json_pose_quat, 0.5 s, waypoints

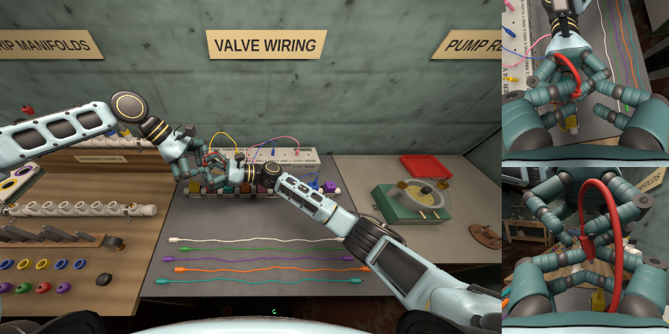R 456 155 203, -5 98 17, 99 4 9, 7, tips 18 -6 104, 19 17 111, -19 4 109, -19 -4 109. L 442 134 222, -10 -58 -81, -99 16 1, 21, tips 19 19 109, 19 -18 108, -19 -20 111, -19 19 109. Base. Head 0 49. Camera 132 1 590, 66 0 -75, 0 -100 0
{"right": {"position": [0.456, 0.155, 0.203], "rotation": [0.531, -0.420, -0.488, -0.551], "gripper": 0.007, "thumb": [0.018, -0.006, 0.104], "index": [0.019, 0.017, 0.111], "middle": [-0.019, 0.004, 0.109], "ring": [-0.019, -0.004, 0.109]}, "left": {"position": [0.442, 0.134, 0.222], "rotation": [0.239, 0.616, -0.723, 0.200], "gripper": 0.021, "thumb": [0.019, 0.019, 0.109], "index": [0.019, -0.018, 0.108], "middle": [-0.019, -0.020, 0.111], "ring": [-0.019, 0.019, 0.109]}, "base": [0.000, 0.000, 0.000], "head": [-0.001, 0.850]}

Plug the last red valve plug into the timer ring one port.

{"right": {"position": [0.449, 0.157, 0.203], "rotation": [0.530, -0.420, -0.496, -0.544], "gripper": 0.000, "thumb": [0.019, 0.004, 0.094], "index": [0.019, -0.013, 0.078], "middle": [-0.019, -0.021, 0.079], "ring": [-0.019, 0.021, 0.079]}, "left": {"position": [0.450, 0.144, 0.221], "rotation": [0.054, 0.700, -0.701, 0.124], "gripper": 0.019, "index": [0.019, -0.017, 0.109], "middle": [-0.019, -0.030, 0.112]}}
